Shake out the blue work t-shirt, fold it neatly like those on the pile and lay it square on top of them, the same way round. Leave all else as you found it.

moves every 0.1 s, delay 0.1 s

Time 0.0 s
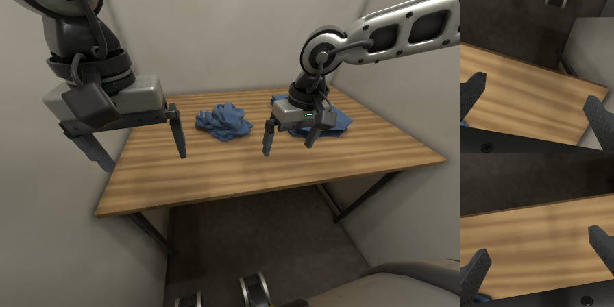C545 R537568323500600500403500475110e598490292 L464549295500600500403500475110e425462243 E486545

hold
E507501
E527504
E555509
E587515
E616520
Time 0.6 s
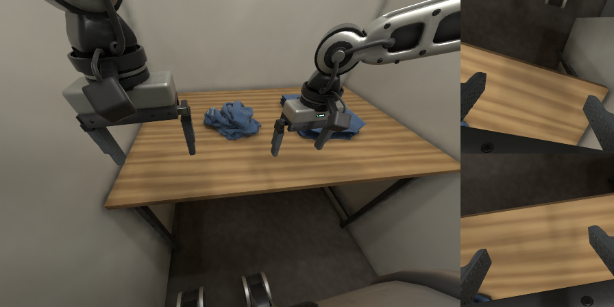C546 R546568319500600500401500484110e603490283 L470548298500600500401500483110e427461250 E491546

E639523
E655526
E663527
E662527
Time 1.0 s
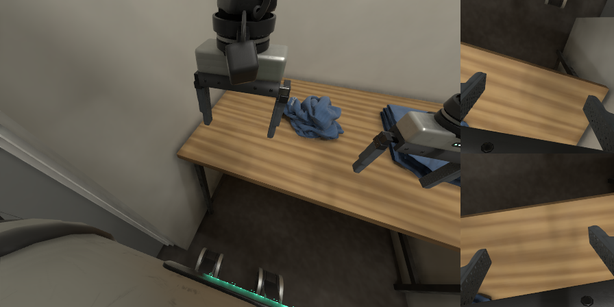C551 R586566285500600500407500537110e616488223 L511546305500600500407500537110e449459287 E522551

E651525
E633522
E607518
E576513
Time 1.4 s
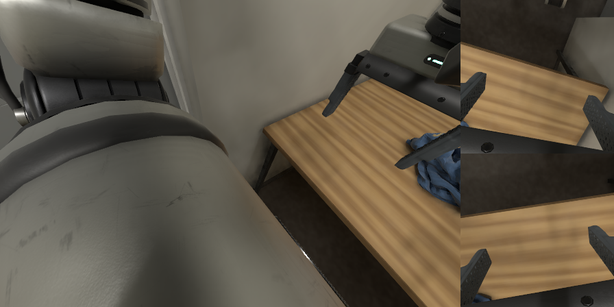C557 R601564223500600500449500586110e588486155 L555544285500600500449500586110e494457309 E560557

hold
hold
hold
hold
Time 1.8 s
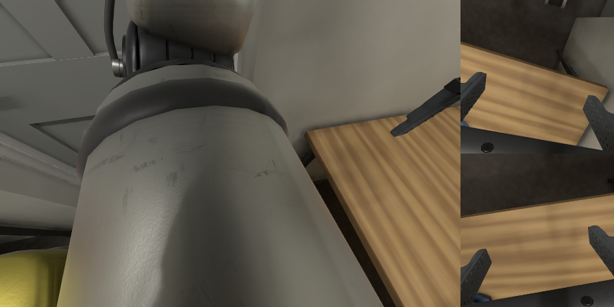C560 R595563198500600500473500596110e565485136 L566544270500600500473500596110e514457308 E575560

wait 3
E497500
E481501
E454503
E420506
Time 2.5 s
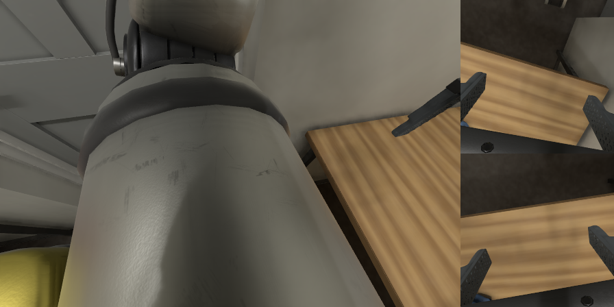C560 R596563201500600500470500595110e568485139 L565544273500600500470500595110e512457309 E573560

E389509
E364511
E349512
E345512
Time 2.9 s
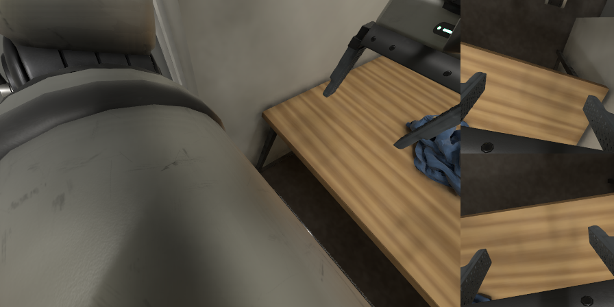C562 R600562248500600500430500572110e603485180 L541543298500600500430500572110e476456306 E546562

E352512
E369511
E396509
E430506
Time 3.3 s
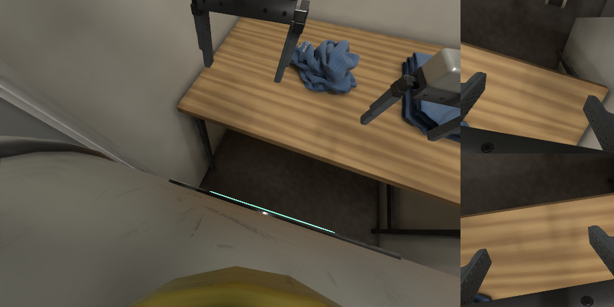C565 R574562304500600500402500518110e616484250 L496542310500600500402500518110e439455280 E511565

hold
hold
hold
hold
